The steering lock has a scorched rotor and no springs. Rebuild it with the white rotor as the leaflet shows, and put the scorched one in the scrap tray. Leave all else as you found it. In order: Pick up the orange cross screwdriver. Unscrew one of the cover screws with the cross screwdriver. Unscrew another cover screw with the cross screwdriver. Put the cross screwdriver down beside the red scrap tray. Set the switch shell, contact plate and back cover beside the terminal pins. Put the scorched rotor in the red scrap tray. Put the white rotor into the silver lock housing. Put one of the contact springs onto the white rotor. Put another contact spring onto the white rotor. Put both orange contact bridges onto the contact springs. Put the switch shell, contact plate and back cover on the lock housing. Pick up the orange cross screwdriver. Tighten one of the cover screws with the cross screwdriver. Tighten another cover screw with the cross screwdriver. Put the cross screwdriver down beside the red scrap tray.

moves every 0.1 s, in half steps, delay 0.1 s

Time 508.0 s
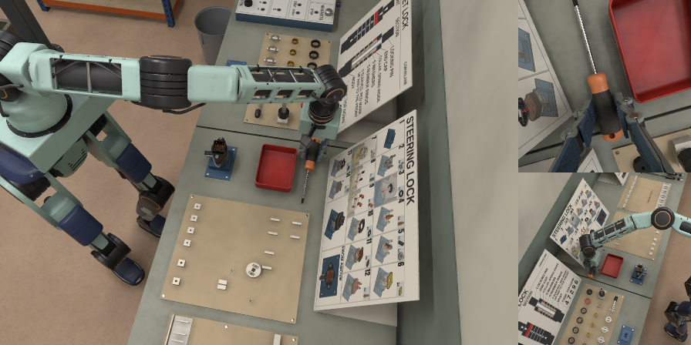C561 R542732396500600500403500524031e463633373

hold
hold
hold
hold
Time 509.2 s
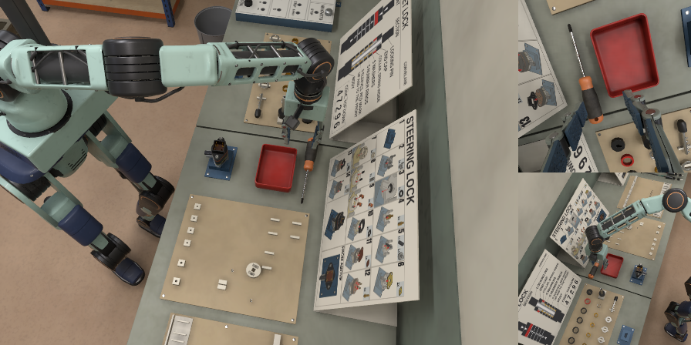C561 R530712396501600499402501521060e456615364

R398468496500496503500
R395476496500496503500e439438466
R393486495502496504500
R395494493502496504500
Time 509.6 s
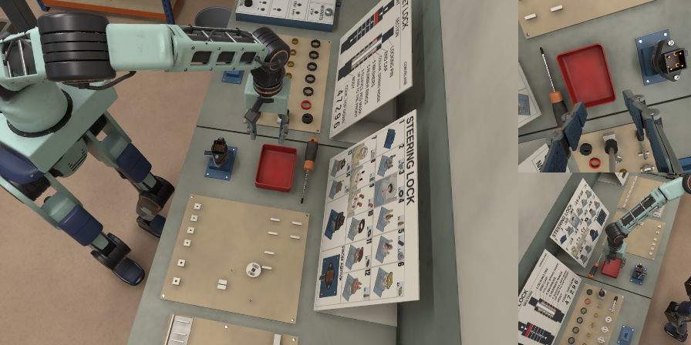C561 R507706394502600499402502518060e442597355

R396502495500496503500
R395512496500496503500
R410520496500496503500
R439526497502496501500
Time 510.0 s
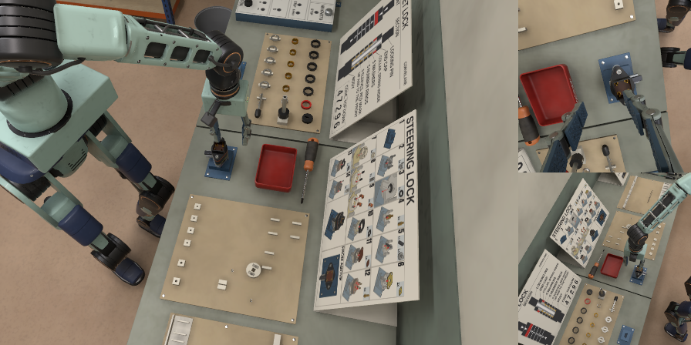C561 R485707393501600499401501515060e429585352

R464524498
hold
R497502500500500503500
hold
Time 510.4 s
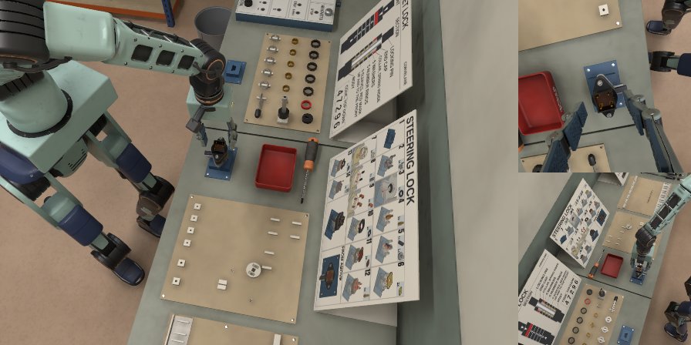C561 R478710393501600500401501514060e426583352

hold
R502516501500500500497e511512494
R500532500
R500538500500498500500
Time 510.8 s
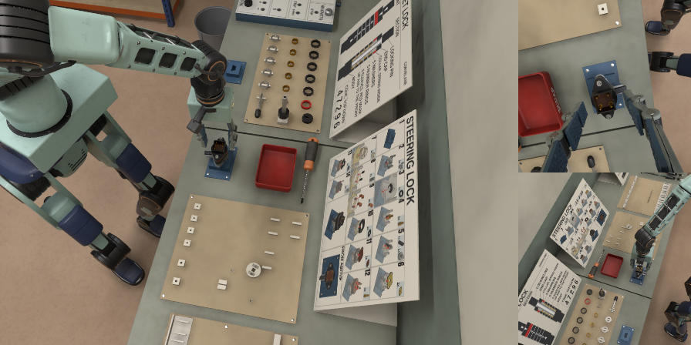C561 R478713393500600500401500513058e427585351

R500534500
R500528500
R500520500
R500512500
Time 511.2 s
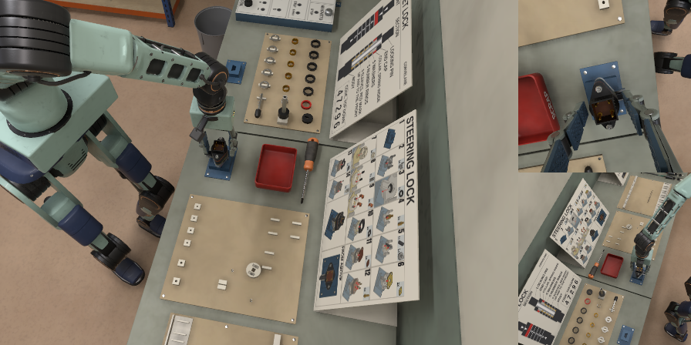C561 R478720393500600500401500513057e431588351

hold
hold
R500498500500500500460
R500500500500500500460
R500500500500500500460
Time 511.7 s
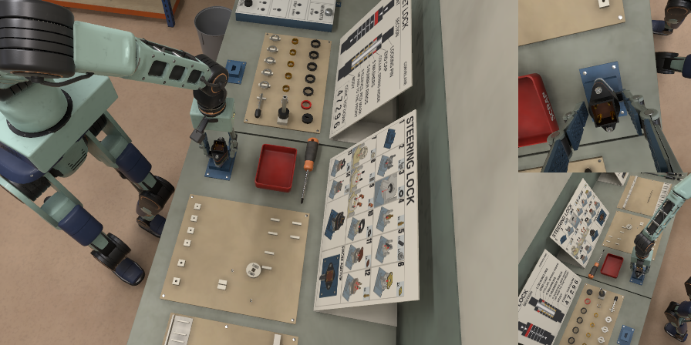C561 R478721393500600500401500513057e432589351

R500500500500500500460
R500500500500500500490
R500500500500500500490
R500500500500500500490
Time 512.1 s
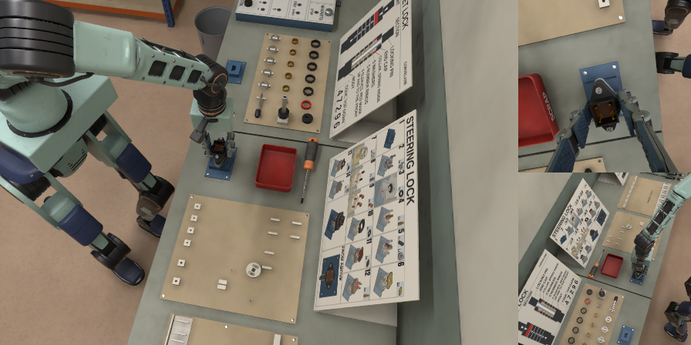C561 R478721393500600500401500513043e432589351

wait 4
R500492500
R500486500
R500482500
R500484500
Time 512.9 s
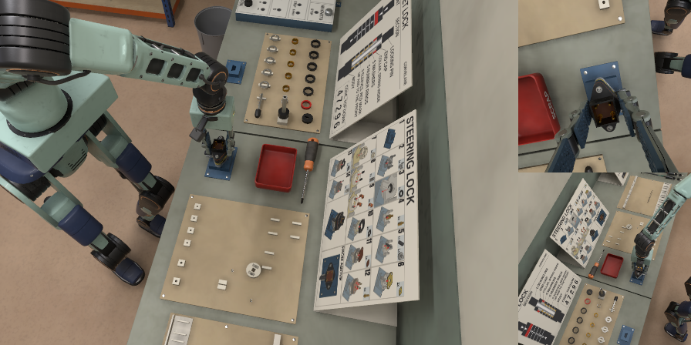C561 R478719393500600500401500513043e431588351

hold
hold
hold
R501482498
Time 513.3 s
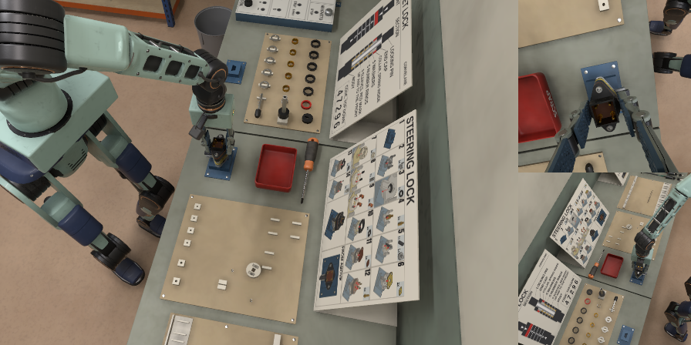C561 R478717393500600500401500513043e430587351

R501462490
R500458460
R499466428e451490462
R499488406e454506452
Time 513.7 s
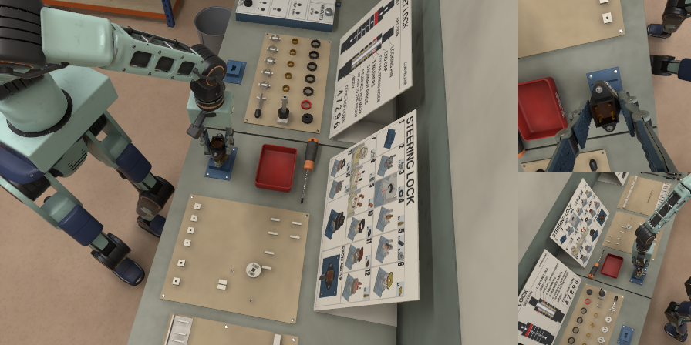C561 R478710387500600499401500512043e425584350

R500512399e467516453
R503534399500502500500e480526453
R502548403e490534457
R500562415e500542460
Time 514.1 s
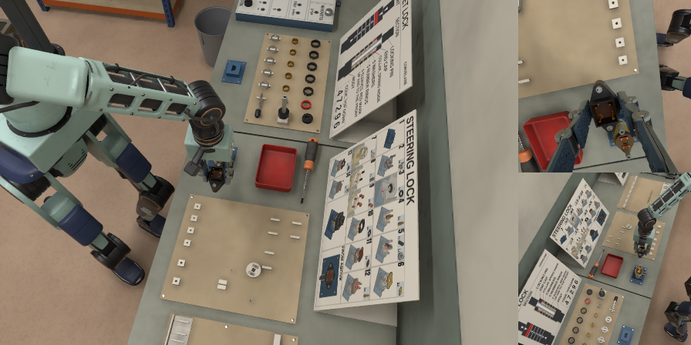C561 R478714365499600501401499513043e417587339

R499570431e508546467
R499564452e513540476
R501550477e516528488
R499536492e517520496
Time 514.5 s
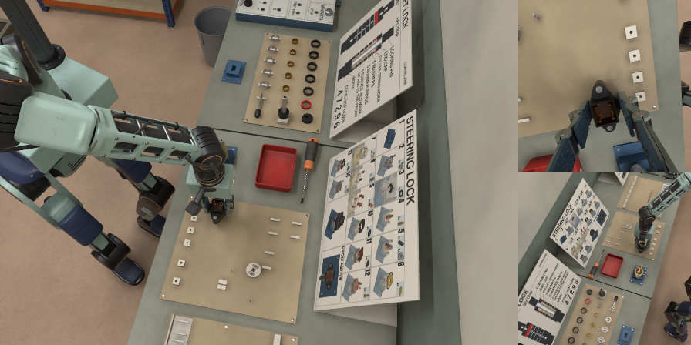C561 R478728352500600501401499513043e418597331

R501524498e511512499
R500510500e506506500
hold
hold
R500504500500500500515
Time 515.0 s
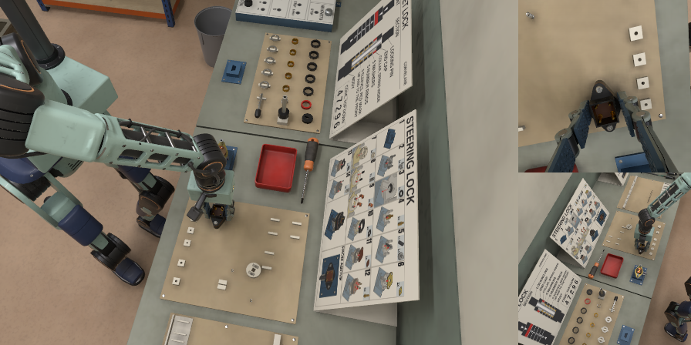C561 R478732351500600500401500513043e420600330

hold
hold
hold
R500496503
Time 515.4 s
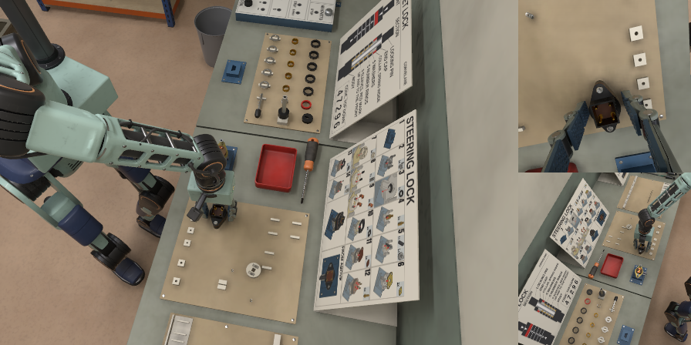C561 R478732351500600500401500514058e420600330

R500476503
R500452503500500500492
R499428513
R501416530
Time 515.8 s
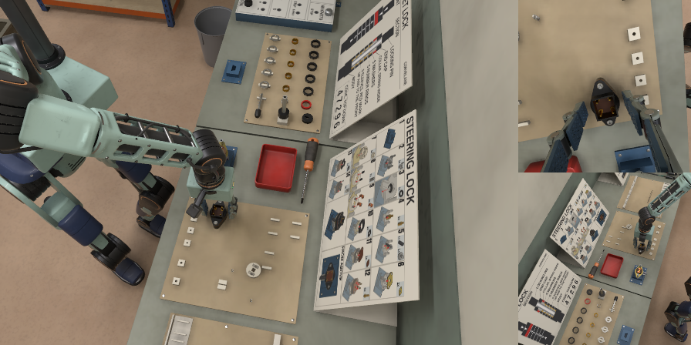C561 R478727352500600500401500513056e418597331

R500422558e484452534
R499442584e501462538
R502464602e519472543
R501482609e533482544
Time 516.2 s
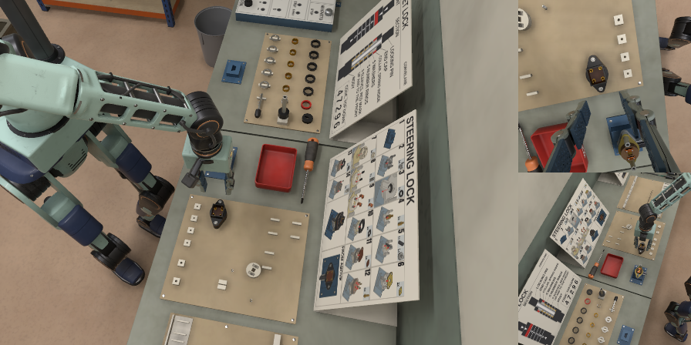C561 R478711363500600500401500514050e415586338

R499500608e541492544
R499514602e548502542
R500526577e545510531
R499528547e535514520
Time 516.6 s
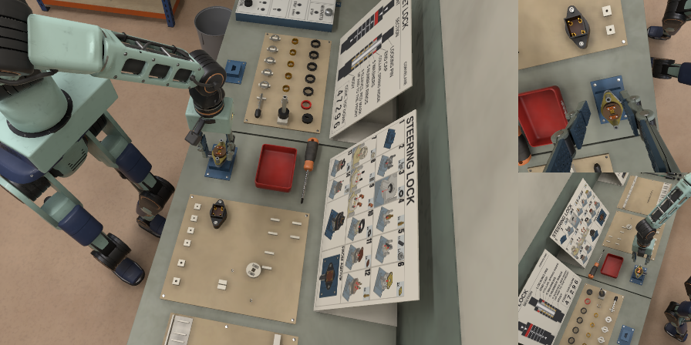C561 R478710386500600499401500514050e423584348

R499518523e519510509
Re506504500
R500500500
hold
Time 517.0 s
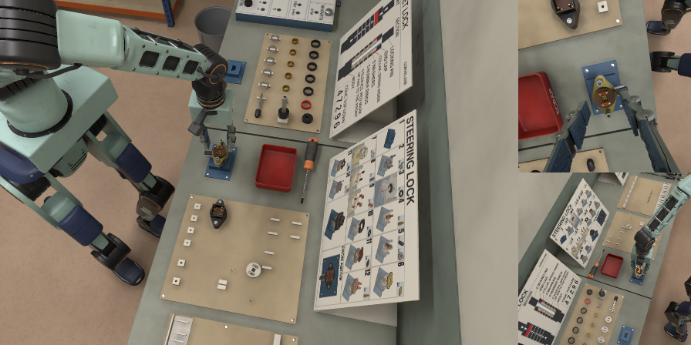C561 R478714393500600500401500514050e428586351

R500504500500500500497
R500514500
R501526498500502500500
R500528497
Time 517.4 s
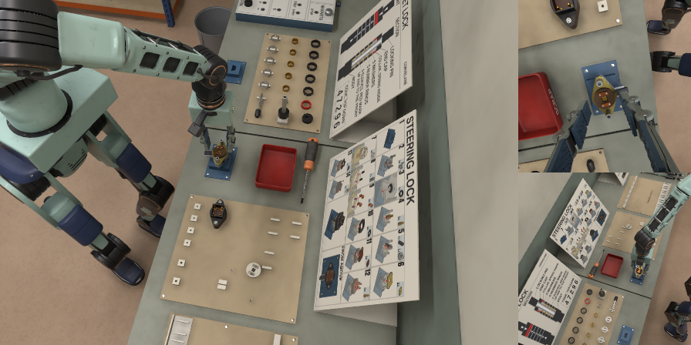C561 R478715393500600500401500514047e429586351

R500524500
R500514500
R500504500
hold
